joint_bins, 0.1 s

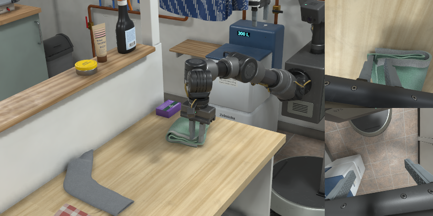R joints 159 -6 -121 67 66 107 -57, 312 51 207, 0 0 -100, 0 100 0, 110. L joints 161 52 115 32 -57 91 -41, 169 865 28, 4 5 -100, 100 2 4, 24. Torso joints 369. Camera -604 2133 879, 52 -73 -44, -82 -57 -4

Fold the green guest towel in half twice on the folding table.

128 128 128 128 128 128 128 255 127 128 127 129 129 128 127 73 128
